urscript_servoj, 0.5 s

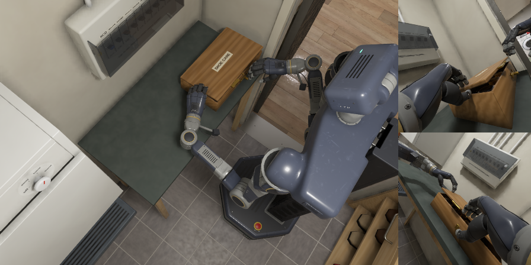R joints 50 -18 -5 127 68 -89 -69, 362 -191 965, 46 33 -83, 67 48 56, 46, tips 15 16 125, 21 77 125, 4 78 125, -12 78 121, -27 80 109. L joints 28 12 -33 84 95 -60 -77, 498 -3 950, 27 -77 -58, -36 48 -80, 15, tips 17 -35 123, 21 -64 125, 4 -65 125, -12 -65 122, -27 -68 110. Torso joints 611. Base. Camera 156 540 2120, 20 -31 -93, -79 -61 3
servoj([0.8680, -0.3073, -0.0806, 2.2238, 1.1844, -1.5494, -1.1982]) # right
rq_move(133) # right
set_thumb([0.015, 0.016, 0.125]) # right
set_index([0.021, 0.077, 0.125]) # right
set_middle([0.004, 0.078, 0.125]) # right
set_ring([-0.012, 0.078, 0.121]) # right
set_little([-0.027, 0.080, 0.109]) # right
servoj([0.4954, 0.2147, -0.5760, 1.4636, 1.6655, -1.0397, -1.3479]) # left
rq_move(215) # left
set_thumb([0.017, -0.035, 0.123]) # left
set_index([0.021, -0.064, 0.125]) # left
set_middle([0.004, -0.065, 0.125]) # left
set_ring([-0.012, -0.065, 0.122]) # left
set_little([-0.027, -0.068, 0.110]) # left
set_torso([0.611])
set_base([0.000, 0.000, 0.0000])

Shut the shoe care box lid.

set_thumb([0.015, 0.017, 0.125]) # right
servoj([0.5199, 0.2056, -0.5617, 1.4624, 1.6622, -1.0783, -1.3556]) # left
rq_move(194) # left
set_thumb([0.014, -0.027, 0.125]) # left
set_middle([0.004, -0.065, 0.126]) # left
set_little([-0.028, -0.068, 0.110]) # left
set_base([0.000, 0.000, 0.0002])
